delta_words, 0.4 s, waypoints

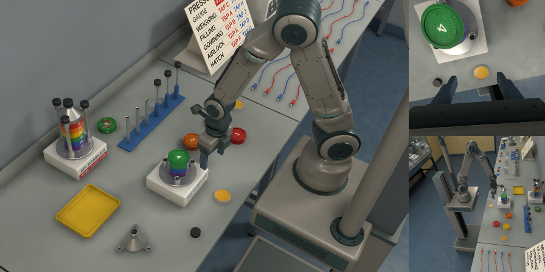R 113 1089 983, 0 100 0, 64 0 77, 74. Base. Camera 1249, 6 71 70, 100 -8 0

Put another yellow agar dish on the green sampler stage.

R right 47 down 122 near 24 ccw 8 B500500500
